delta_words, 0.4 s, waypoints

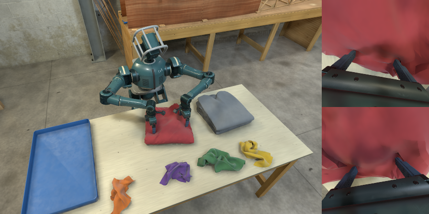R -66 1093 917, -1 100 1, 29 1 -96, 109. L 174 1099 985, 0 100 0, -30 0 96, 109. Base. Camera 1938, 0 70 71, 100 0 0

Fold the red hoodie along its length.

R right 6 down 3 near 18 tipnear 1 ccw 8 open 1 L left 7 down 4 away 19 ccw 8 open 1
